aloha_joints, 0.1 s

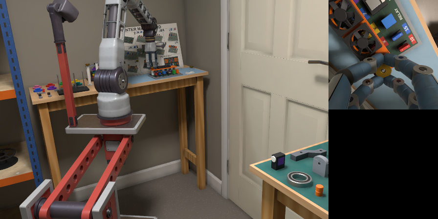R joints 12 15 109 0 56 167, 792 -99 913, 0 0 -100, -100 -3 0, 0, tips 19 -5 147, 18 7 146, -18 6 147, -18 -6 147. Torso joints 262. Base. Camera -1072 -509 1272, 93 18 -32, 17 -98 -6
[0.205, 0.267, 1.899, -0.003, 0.976, 2.912, 0.00, 0.019, -0.005, 0.147, 0.018, 0.007, 0.146, -0.018, 0.006, 0.147, -0.018, -0.006, 0.147, 0.262, 0.000, 0.000, 0.000]

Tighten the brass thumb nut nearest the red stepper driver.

[0.205, 0.263, 1.893, -0.003, 0.985, 2.794, 0.00, 0.019, -0.008, 0.146, 0.018, 0.008, 0.145, -0.018, 0.008, 0.146, -0.018, -0.008, 0.146, 0.263, 0.000, 0.000, 0.000]
